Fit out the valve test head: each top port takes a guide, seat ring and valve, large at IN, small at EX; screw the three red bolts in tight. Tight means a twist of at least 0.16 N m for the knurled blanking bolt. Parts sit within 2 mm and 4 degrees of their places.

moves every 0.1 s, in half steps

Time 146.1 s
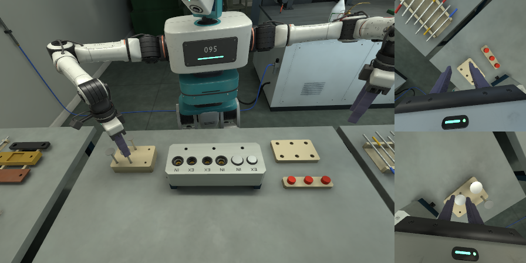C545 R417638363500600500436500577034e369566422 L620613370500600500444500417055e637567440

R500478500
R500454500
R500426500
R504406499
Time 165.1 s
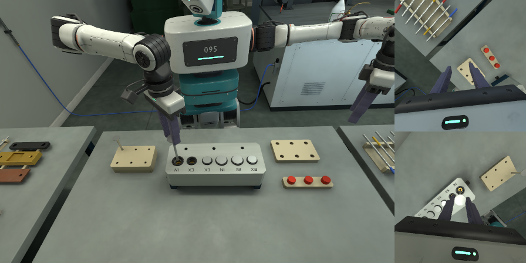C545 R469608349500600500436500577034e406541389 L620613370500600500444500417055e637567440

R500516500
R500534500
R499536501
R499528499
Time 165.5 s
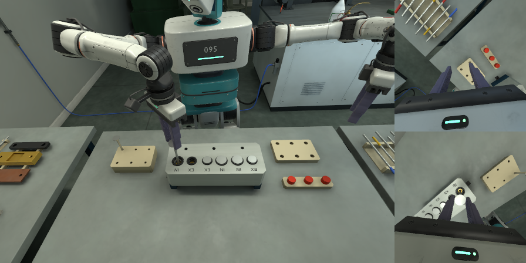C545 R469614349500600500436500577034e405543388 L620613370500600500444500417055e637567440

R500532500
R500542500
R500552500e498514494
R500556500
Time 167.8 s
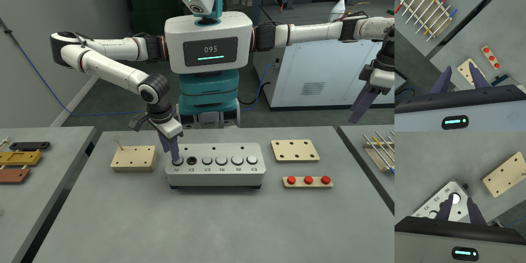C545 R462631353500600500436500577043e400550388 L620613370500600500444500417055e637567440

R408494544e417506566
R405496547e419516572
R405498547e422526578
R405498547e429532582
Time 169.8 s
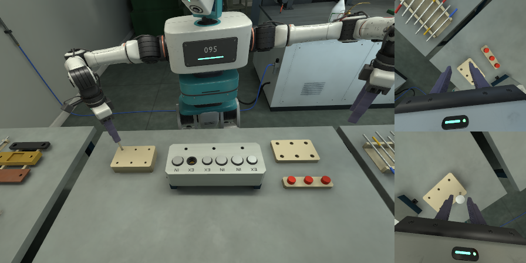C545 R403637381500600500436500577043e364582445 L620613370500600500444500417055e637568440

R501514501
R500504500
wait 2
R500500500500500500460
R500500500500500500460
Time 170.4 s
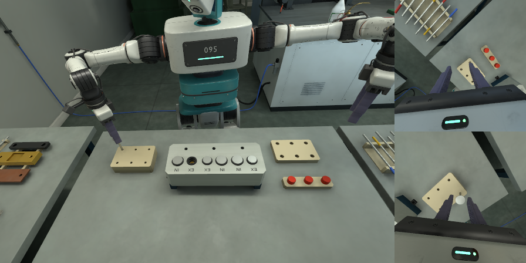C545 R403638381500600500436500577043e364582445 L620613370500600500444500417055e637568440

R500500500500500500460
hold
R500500500500500500490
R500500500500500500490
R500490500500500500490
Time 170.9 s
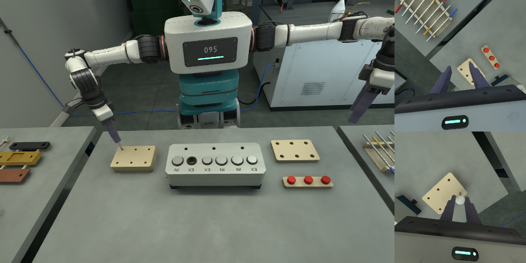C545 R403638381500600500436500577028e364582445 L620613370500600500444500417055e637568440

R500470500
R500444500
R500418500
R512408495
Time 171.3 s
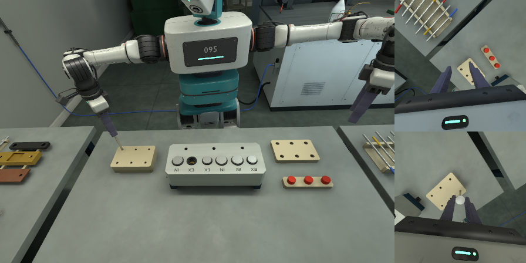C545 R403627382500600500436500577028e364580443 L620613370500600500444500417055e637568440

R529410488
R551430479
R574456469e517432434
R590476463e525426429
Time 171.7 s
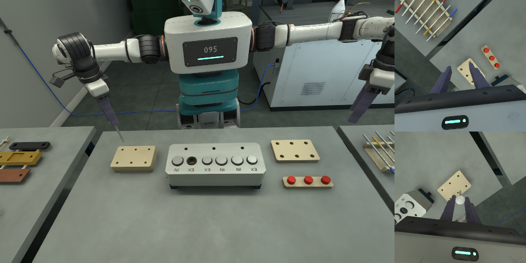C545 R413611377500600500436499577028e366568430 L620613370500600500444500417055e637567440

R593484460e534428430
R593488460
R593488460
R596488460
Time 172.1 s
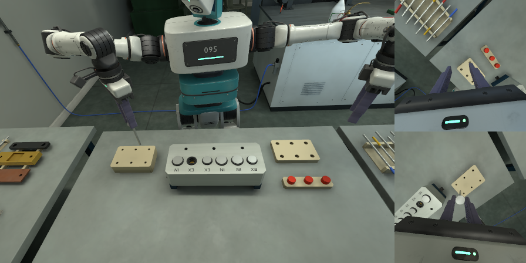C545 R434608369499600500436499577028e376553414 L620613370500600500444500417055e637568440

R596488460
R594490459e567454437
R594488459
R594490459
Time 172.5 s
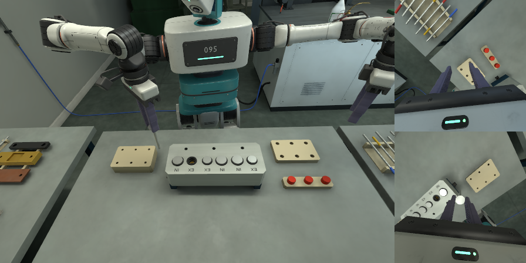C545 R455605360499600501436499577028e391543399 L620613370500600500444500417055e637567440

R596494460
R593498460
R591500461e582486457
R576508468e570490467
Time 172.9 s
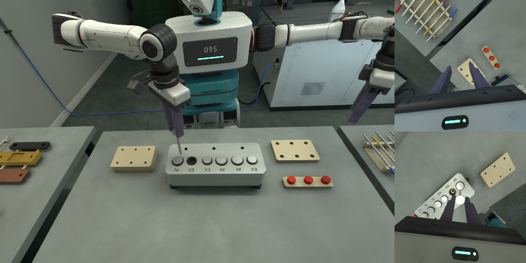C545 R475604352499600501436499577028e410539388 L620613370500600500444500417055e637567440

R548520479
R521522487
hold
R500502500
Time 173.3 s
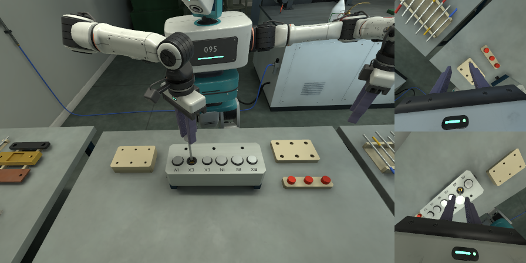C545 R482608349500600500436500577028e416539384 L620613370500600500444500417055e637567440

hold
hold
R499518499
R499534499
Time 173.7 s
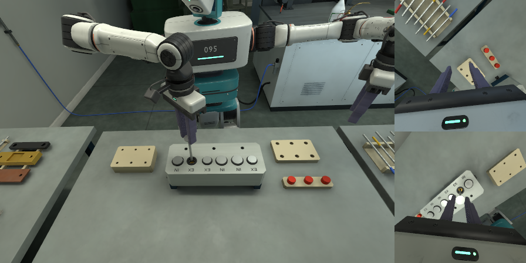C545 R482609349500600500436500577028e415540384 L620613370500600500444500417055e637567440

R500534500
R500528500
R500534500
R500544500
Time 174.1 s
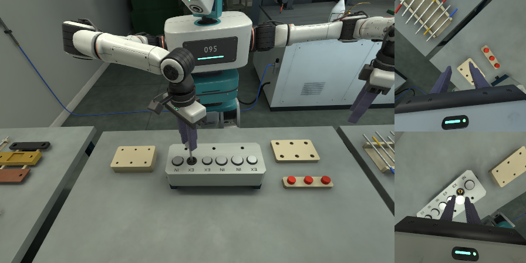C545 R482617349500600500436500577028e415543383 L620613371500600500444500417055e637567440

R500552500
R500556500
R500558500e500518492
R500556500
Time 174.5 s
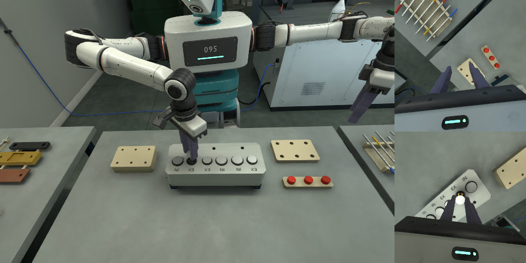C545 R482629349500600500436500577028e415548380 L620613370500600500444500417055e637567440

R499544501
R500528500
R500514500
hold
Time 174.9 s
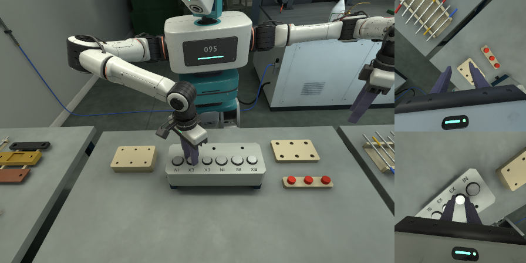C545 R482636349500600500436500577028e415551379 L620613370500600500444500417055e637567440

hold
hold
R500500500500500500527 L484512491500502500487
R500496500 L464526478500504500500
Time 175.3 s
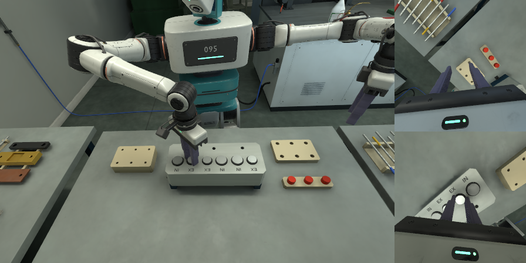C545 R482636349500600500436500577028e415551379 L618615369500600500443500418055e637567440

R494482500 L445540463500506500500
R484466501 L430552455500506500500
R450464501 L422558452500508500500
R420470504 L421556450499508501500
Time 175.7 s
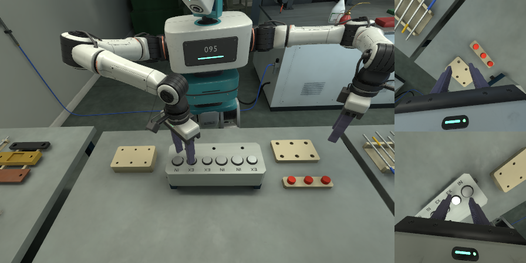C545 R474630349500600500436500577055e411549382 L603627359500600501439501421043e633568429

R402474504e424494547 L422556449499508501500
R401474506 L424558450499508501500
R402474504 L424558450499508501500e460510434
R404474503 L422556449497506500500e454510434
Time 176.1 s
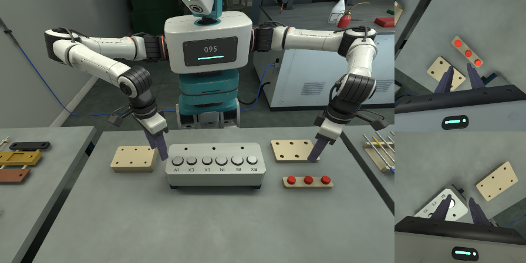C545 R453624350501600500436501577055e394549393 L586639348500600501434501425042e625570414

R402474504 L422556449497506500500e450516435
R402474504 L428556452499508501500e449518443
R401474503 L448550466499506501500
R401474503e457518551 L471542480497504500500
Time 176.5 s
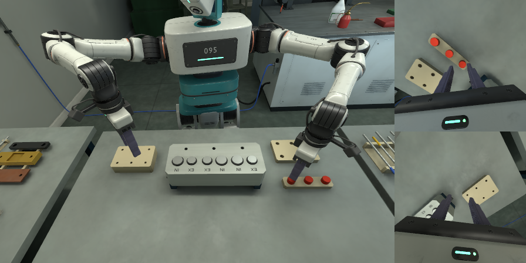C545 R431618350501600500436501577055e381553405 L572651339500600501431501428042e615573401

R404470503e463510549 L486522491
R403472506e469516544 L496508498
R402474504e474520540
R408478502e478516536
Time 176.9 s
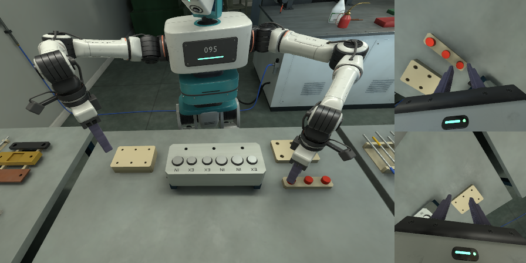C545 R410612351501600500436501577055e374557415 L571653339500600500430500428042e613574400

R432494502
R457508500
R482510500
hold
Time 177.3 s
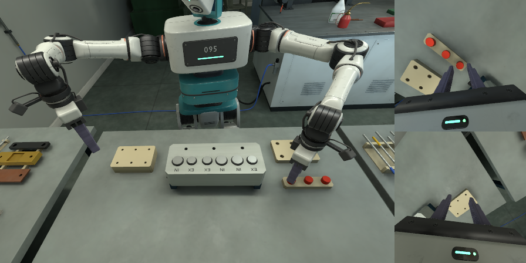C545 R402613352500600500436500577055e371560419 L571653339500600500430500428042e614574400

hold
L503518500
L503536500
L501542501
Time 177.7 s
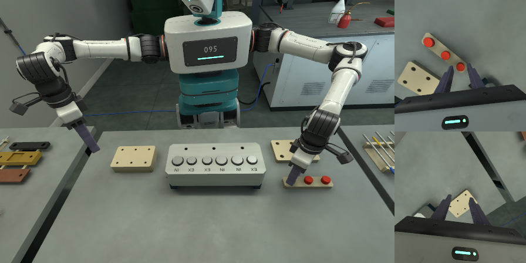C545 R402613352500600500436500577055e371560419 L572658339500600500430500428042e613576400

L500536500
L500522500
hold
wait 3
L500500500500500500460
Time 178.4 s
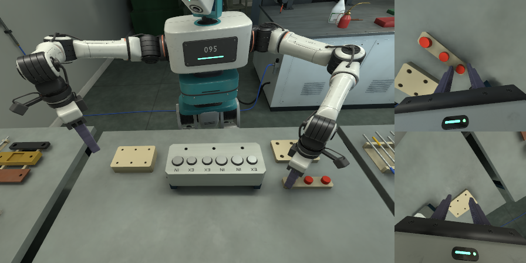C545 R402613352500600500436500577055e371560419 L572662339500600500430500428042e613578399

L500500500500500500460
L500500500500500500460
L499500501500500500468
hold
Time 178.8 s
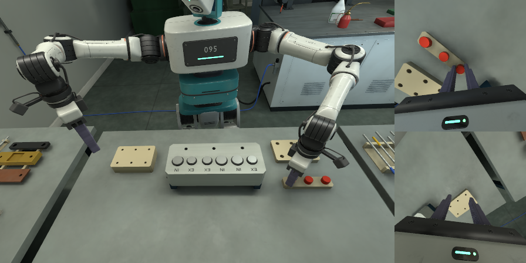C545 R402613352500600500436500577055e371560419 L572662339500600500430500428025e613578400

hold
L501496499
L500476500
L496454501500496500500
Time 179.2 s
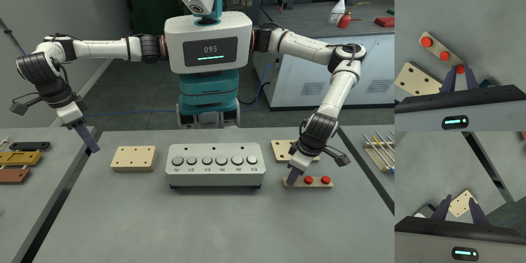C545 R402613352500600500436500577055e371560419 L571658339500600500431500428025e613577400

L474432507500484500500
L453420513501472501500
L438414515503468500500
L432418517501466499500
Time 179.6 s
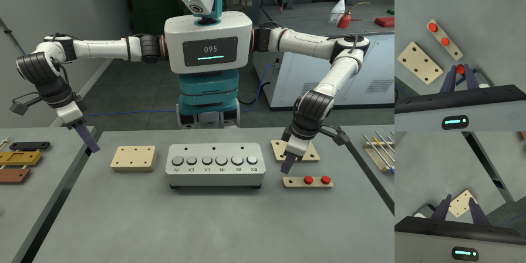C545 R402613352500600500436500577055e371560419 L561641342500600500447500415025e611570398

L428424519500466500500
L422434521500468500500
L411456523501468501500
L399482525501466501500
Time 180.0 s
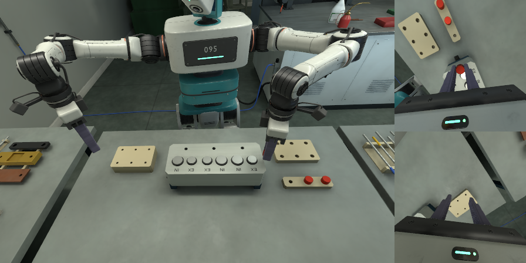C545 R402613352500600500436500577055e371560419 L542629346500600500470500405025e603564393

L395496527500466500500
L395498527500466500500e434484471
L395500527499466501500e428482473
L395500527499466501500
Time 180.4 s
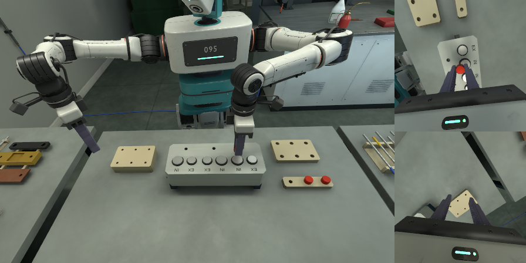C545 R402613352500600500436500577055e371560419 L519629352501600500496500400025e588560386

L395500527500468503500
L395500527500468503500
L395500527500466500500
L395500527500466500500
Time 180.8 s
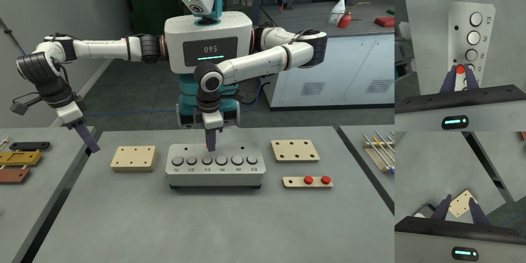C545 R402613352500600500436500577055e371560419 L496629358501600501521500402025e569559382

L395502527499468501500
L402506526499468501500
L427514520499474501500
L456522510500482503500
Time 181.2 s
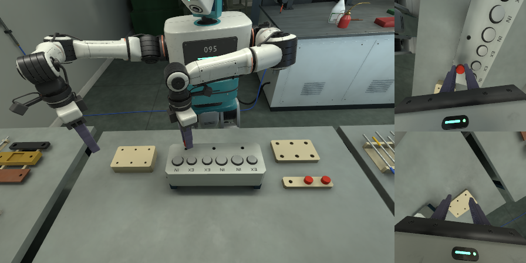C545 R402613352500600500436500577055e371560419 L477631363501600500541500409025e550559383

L480518505500490503500
hold
hold
hold
L501504499
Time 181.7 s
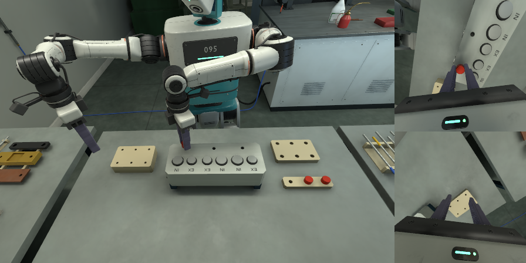C545 R402613352500600500436500577055e371560419 L476633363500600500544500410025e549561383

L501510499
L501514499
L500512500
hold
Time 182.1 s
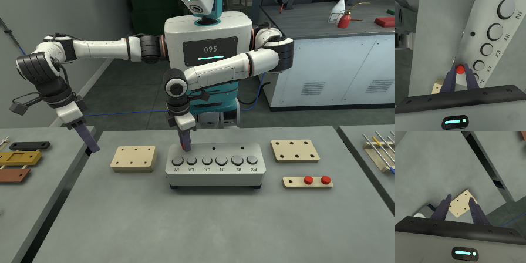C545 R402613352500600500436500577055e371560419 L476635363500600500544500410025e549562383

hold
L501502499500546500500
L501502499500590500500
L501502499500606500500
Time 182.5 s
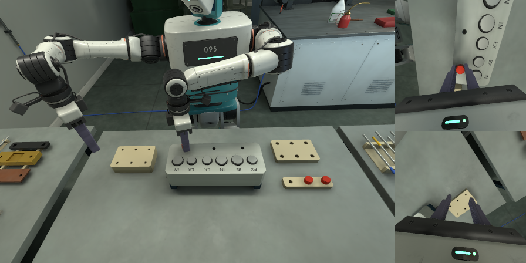C545 R402613352500600500436500577055e371560419 L476635363500600500512500401025e549563382

L500502500500608500500
L500502500500608500500
L500502500500606500500
L501502501500606500500
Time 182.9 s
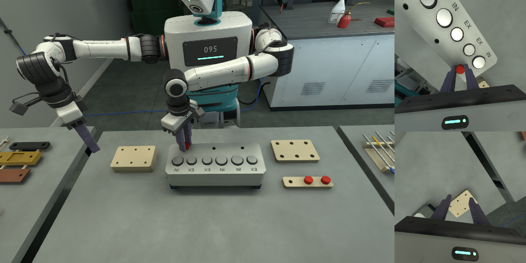C545 R402613352500600500436500577055e371560419 L476635363500600500436500423025e549565382

L501502501500608500500
L501502501500608500500
R500500500 L501502501500608500500
L501502501500608500500
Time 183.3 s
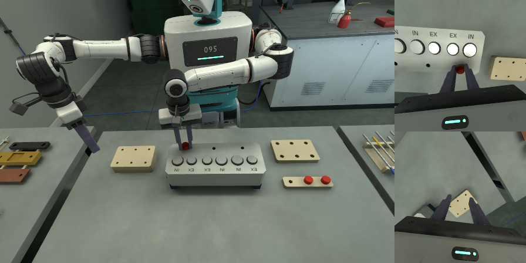C545 R402613352500600500436500577055e371560419 L476635363500600500401500483025e549567382

L501502501500608500500
L503502503500606500500
L504502502500606500500
L504502502500608500500
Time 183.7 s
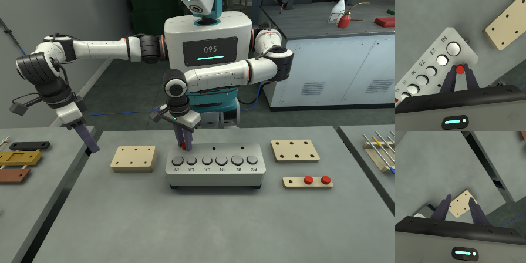C545 R402613352500600500436500577055e371560419 L476635363500600500426500568025e549569382

L504502502500600500500
L504502502500562500500
L504502502500522500500
hold
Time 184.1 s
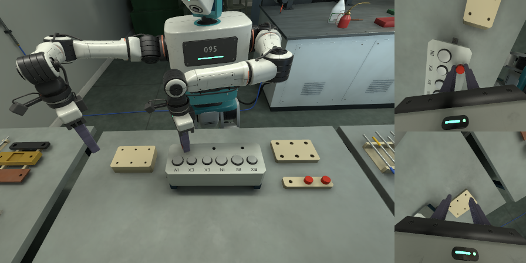C545 R402613352500600500436500577055e371560419 L476635363500600500467500594025e549569381

hold
L500500500500500500500
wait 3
L500500500500500500510
hold
hold
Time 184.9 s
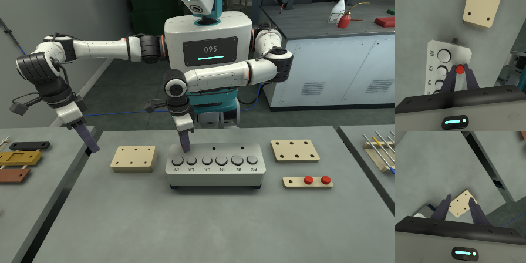C545 R402613352500600500436500577055e371560419 L476635363500600500467500594033e549569382

hold
L500500500500496500500
L503500500500462500500
L503500500500418500500
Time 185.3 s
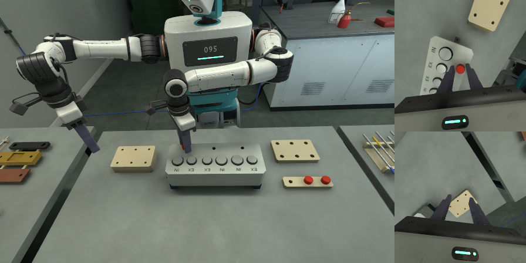C545 R402613352500600500436500577055e371560419 L476635363500600500449500586035e549569381

L503500500500396500500
L501502501501390499500
L500502500501390499500
L500500500500390500500
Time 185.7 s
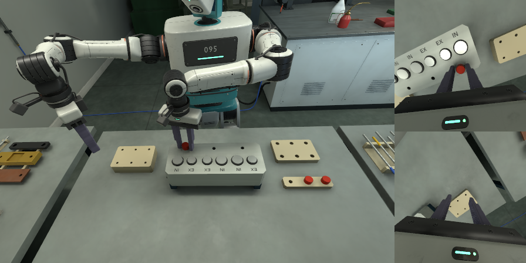C545 R402613352500600500436500577055e371560419 L476635363500600500402500520035e549568382

L500498500500390500500
L500500500500390500500
L500500500500390500500
L500500500500390500500
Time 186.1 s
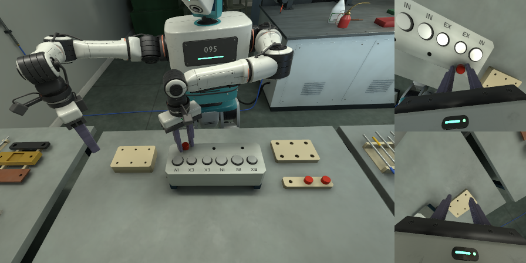C545 R402613352500600500436500577055e371560419 L476635363500600500419501441035e549567382

L500500500500390500500
L500500500499390501500
L500500500499390501500
L500500500500392500500
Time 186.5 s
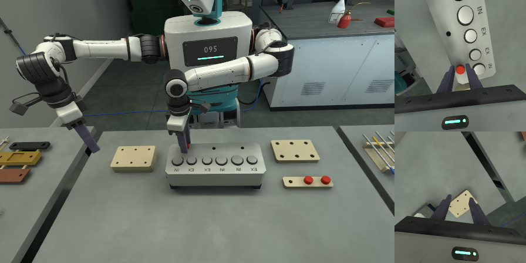C545 R402613352500600500436500577055e371560419 L476635363500600500489500401035e549565382

L500500500500392500500
L500500500500390500500
L500500500500390500500
L500500500500390500500
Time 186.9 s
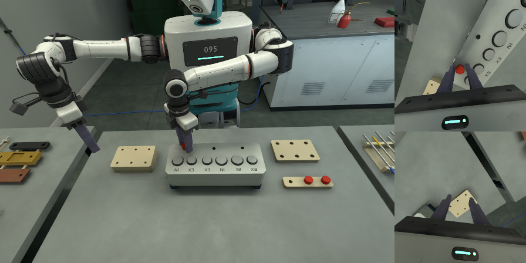C545 R402613352500600500436500577055e371560419 L476635363500600500566500425035e549563382

L500500500500390500500
L500500500500390500500
L500500500500390500500e498482504
L500500500500390500500
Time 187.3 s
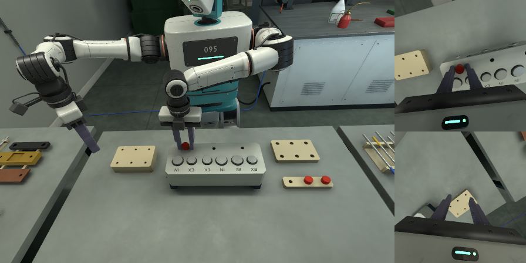C545 R402613352500600500436500577055e371560419 L476635363500600500600500499035e548561383

L499498501500390500500
L500500500500390500500
L500500500500392500500
L500500500500392500500
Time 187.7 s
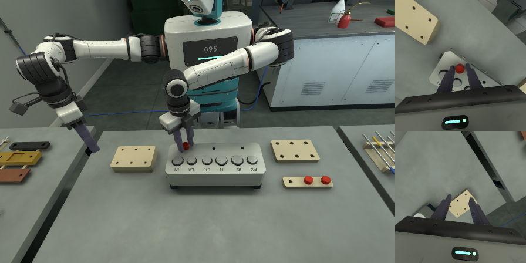C545 R402613352500600500436500577055e371560419 L476635363500600500568500573035e548557384

L500500500500390500500
L500500500500392500500
L500500500500428500500
L500500500500472500500
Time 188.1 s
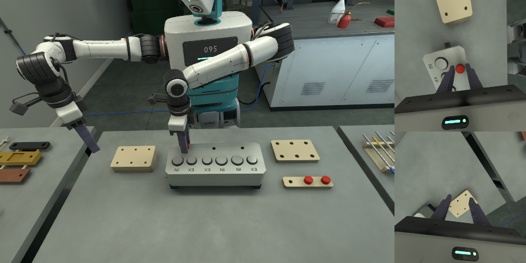C545 R402613352500600500436500577055e371560419 L476635363500600500512500599035e547554385

hold
hold
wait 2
L500500500500500500465
hold
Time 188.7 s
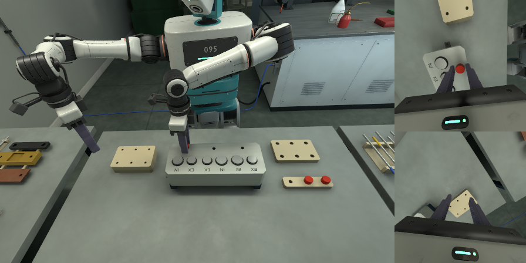C545 R402613352500600500436500577055e371560419 L476635363500600500511500599033e547554385

hold
hold
L500500500500518500500
L500500500500560500500
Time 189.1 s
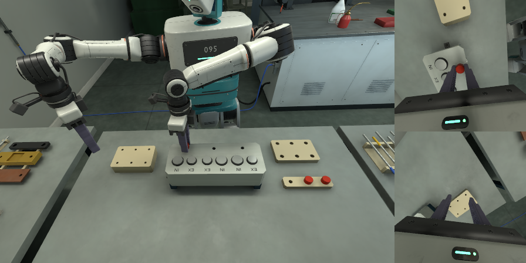C545 R402613352500600500436500577055e371560419 L476635363500600500523500597025e547554385

L500500500500594500500
L500500500500608500500
L501500501500610500500
L501500501500610500500
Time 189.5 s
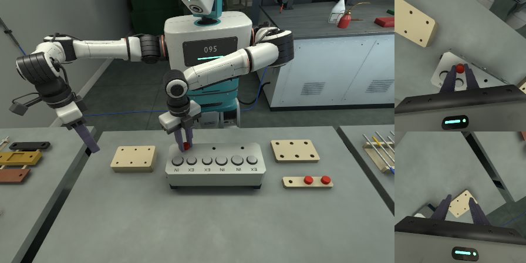C545 R402613352500600500436500577055e371560419 L476635363500600500586500551025e548558384

L501500501500610500500
L501500501500610500500
L501500501500610500500
L503500503500610500500
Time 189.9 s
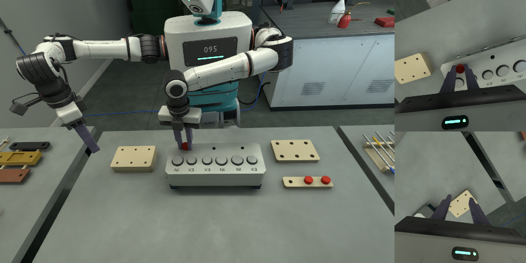C545 R402613352500600500436500577055e371560419 L476636363500600500596500471025e548561383

L503500503500610500500
L504500502500610500500
L504500502500610500500
L504500502500610500500
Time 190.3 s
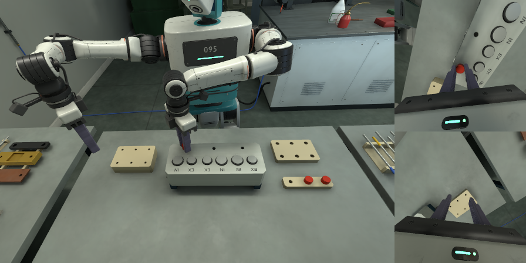C545 R402613352500600500436500577055e371560419 L476636363500600500542500409025e549564382

L504500502500610500500
L504500502500610500500
L506498500500610500500
L504498499500608500500
